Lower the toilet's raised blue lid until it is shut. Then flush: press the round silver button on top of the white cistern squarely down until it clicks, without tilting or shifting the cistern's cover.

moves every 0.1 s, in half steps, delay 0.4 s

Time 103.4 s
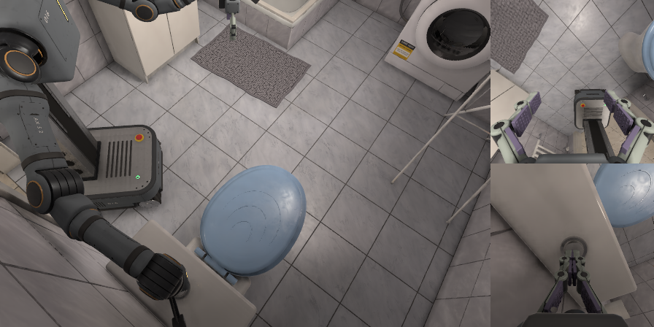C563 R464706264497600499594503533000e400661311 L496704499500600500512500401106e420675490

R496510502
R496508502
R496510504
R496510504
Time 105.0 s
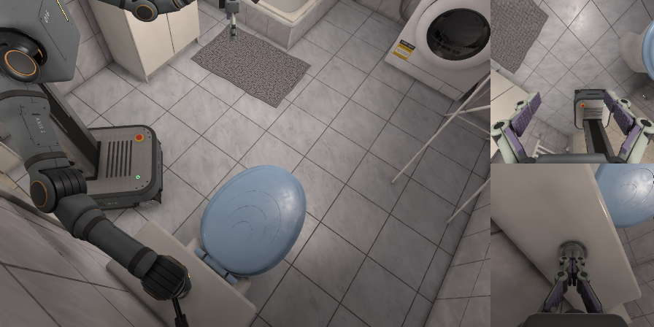C563 R465710264498600499594502533000e400662311 L496704499500600500512500401106e420675490

R498412504500500498540
R498412504500500500540
R498422502500500500540
R498432504500500500540
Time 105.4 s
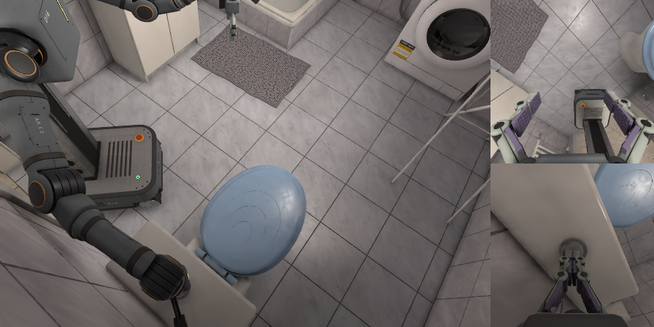C563 R465706263498600499594502533000e400661311 L496704498500600500512500401106e420675490

R496446504500500500540
R496456504500500500540
R496468502500500500532
R498478502
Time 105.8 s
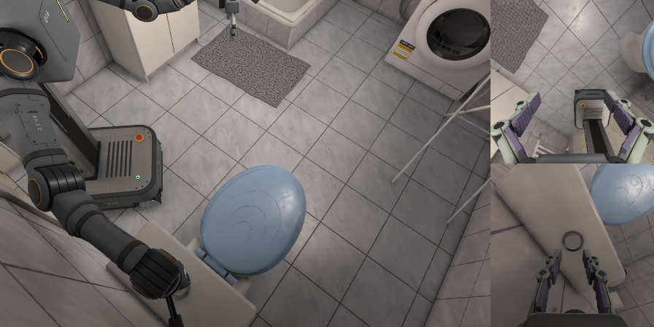C563 R465692263498600499594502533046e403656311 L496704499500600500512500401106e420675490

R496486502
R496494504
hold
hold
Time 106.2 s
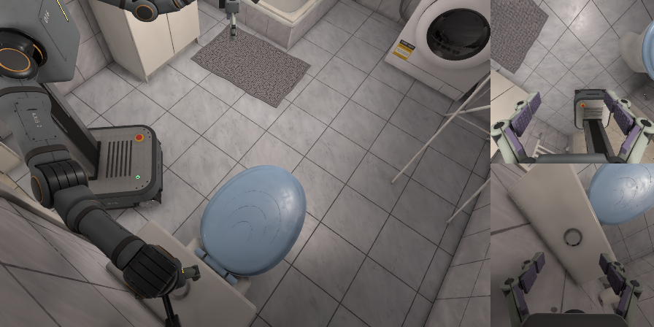C563 R465684264498600500594502533101e405653312 L496704499500600500512500401106e420675490

hold
hold
hold
hold
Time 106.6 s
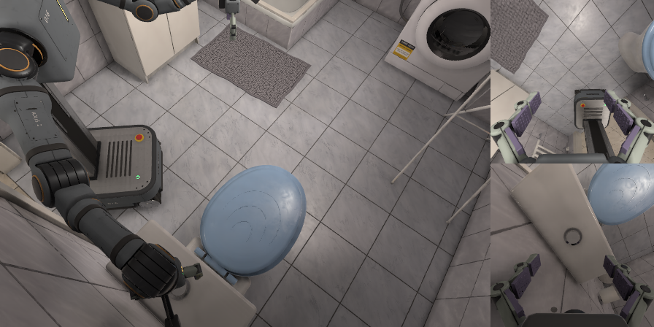C563 R465683264498600500594502533106e406653312 L496704499500600500512500401106e420675490

hold
hold
hold
hold
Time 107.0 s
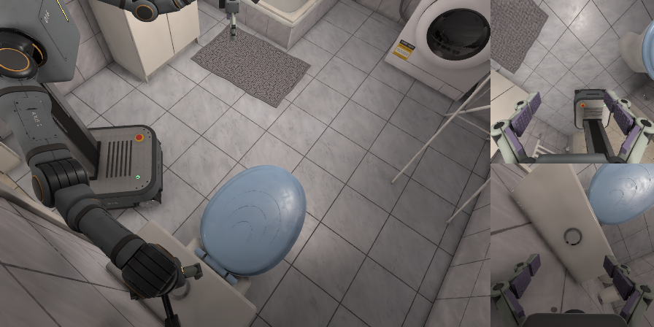C563 R465683264498600500594502533106e406653312 L496704499500600500512500401106e420675490

hold
hold
hold
hold
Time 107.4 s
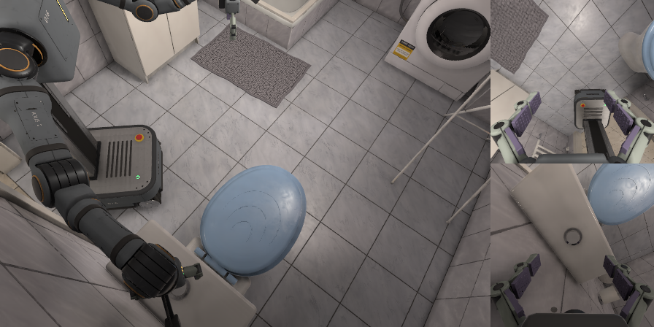C563 R465683264498600500594502533106e406653312 L496704499500600500512500401106e420675490

hold
hold
hold
hold
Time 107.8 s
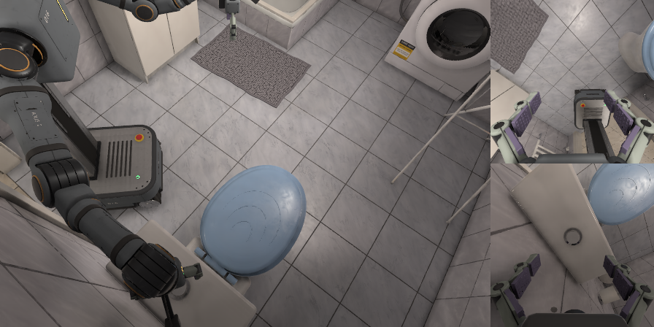C563 R465683264498600500594502533106e406653312 L496704499500600500512500401106e420675490

done
